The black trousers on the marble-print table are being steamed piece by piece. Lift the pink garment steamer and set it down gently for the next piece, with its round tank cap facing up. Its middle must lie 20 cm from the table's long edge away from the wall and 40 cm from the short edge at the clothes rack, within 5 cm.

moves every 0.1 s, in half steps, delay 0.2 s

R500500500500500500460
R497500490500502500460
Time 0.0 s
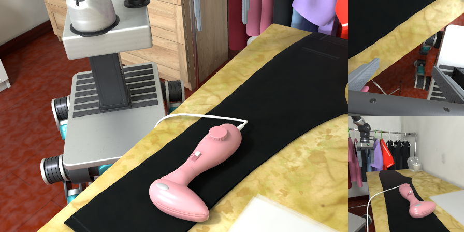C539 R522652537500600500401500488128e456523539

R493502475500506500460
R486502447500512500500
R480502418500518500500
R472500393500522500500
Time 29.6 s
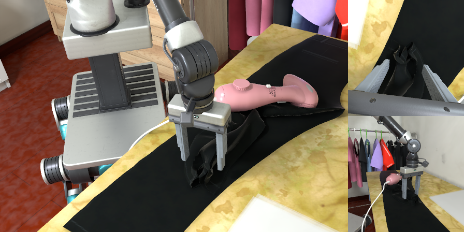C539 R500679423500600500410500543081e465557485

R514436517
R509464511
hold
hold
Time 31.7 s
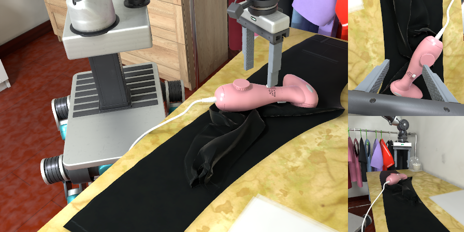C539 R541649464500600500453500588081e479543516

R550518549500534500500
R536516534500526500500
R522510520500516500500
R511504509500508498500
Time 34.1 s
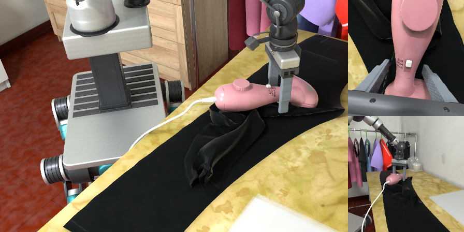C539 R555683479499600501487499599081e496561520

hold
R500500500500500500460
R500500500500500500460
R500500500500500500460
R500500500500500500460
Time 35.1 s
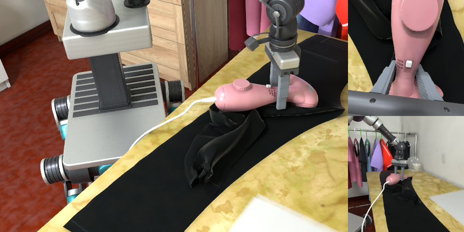C539 R555683479499600501487499599047e496561520

R509468505
R515462510
R524464519
R533472524
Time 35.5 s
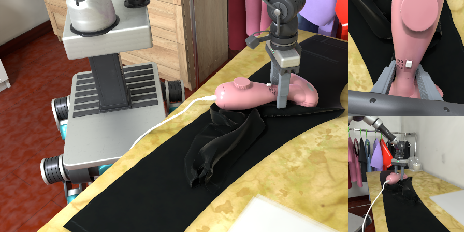C539 R555681479499600500487500599047e496560520

R538488530
R535502528
R527514523
R518514516
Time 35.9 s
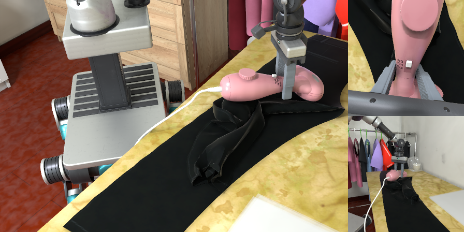C539 R560677483499600500487500599047e497560523

hold
hold
hold
R502496500502500498500
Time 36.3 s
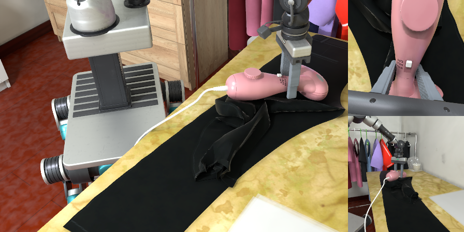C539 R563680486499600500487500599047e499563524

hold
hold
hold
hold
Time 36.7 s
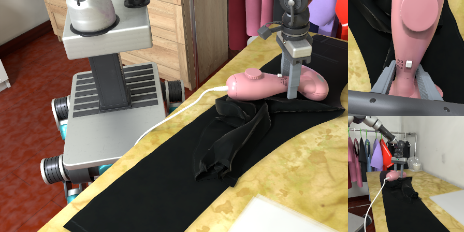C539 R563680486499600500487499599047e499563524

R500496502
R502502504
R503506506
R503510506
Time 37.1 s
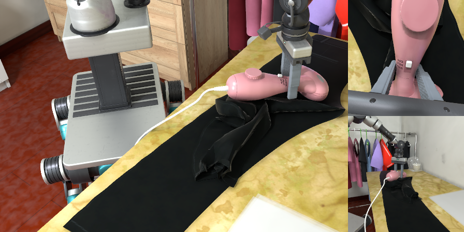C539 R563680486499600501487499599047e499563524

R502508504
R500506502
R500504500
R500504500
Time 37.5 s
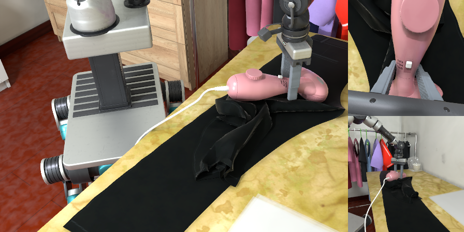C539 R564682486499600501487499599047e500564524

hold
hold
hold
hold
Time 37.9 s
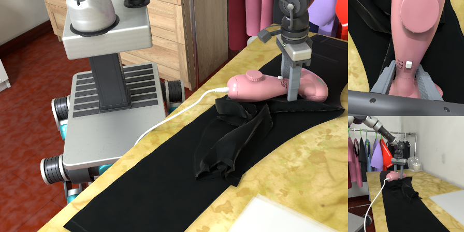C539 R564682486500600501487499599047e500564524

R500504500498500502540
R500502500498500502540
R498498500500500502540
R498490498500500500540
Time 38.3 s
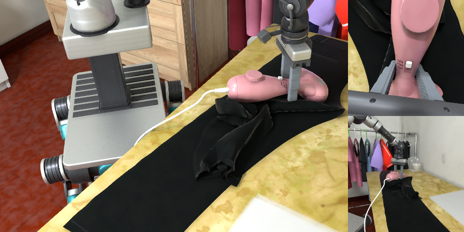C539 R564683486500600501487499599057e500564524

R498480500500500500533
R500466500
R500440502
R500414500
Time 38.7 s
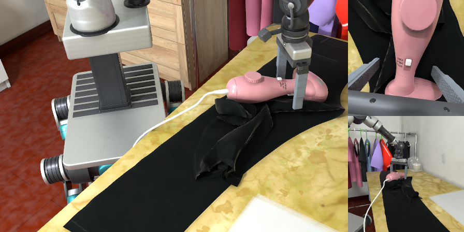C539 R564682486500600501487499599128e500564524

R498390500
R498376500
R502376498
R504384498
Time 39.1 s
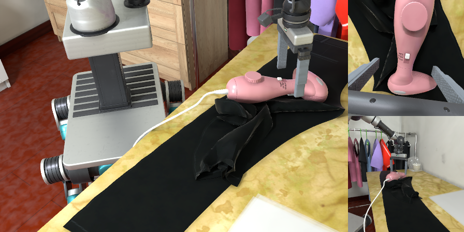C539 R564669487500600500487499599128e496558526

R504412500
R500438502
R500466502
hold
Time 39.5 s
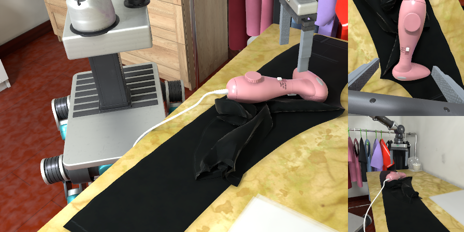C539 R564650486500600500487500599128e492551527

hold
hold
hold
hold
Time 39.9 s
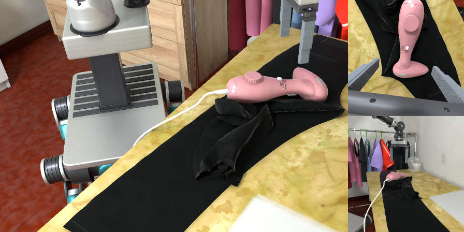C539 R564646487500600500487499599128e491550527

hold
hold
hold
hold
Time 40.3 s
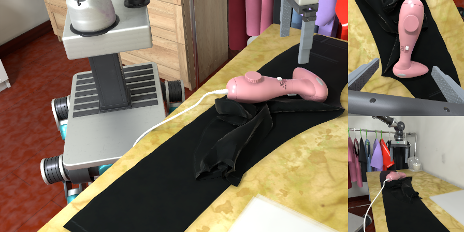C539 R564646487499600501487499599128e491550527

hold
hold
hold
hold
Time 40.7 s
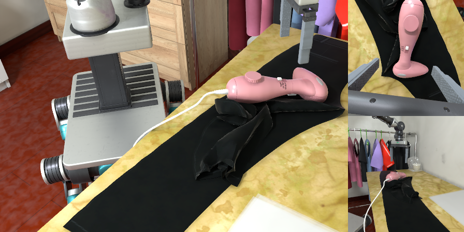C539 R564646487499600501487499599128e491550527

done
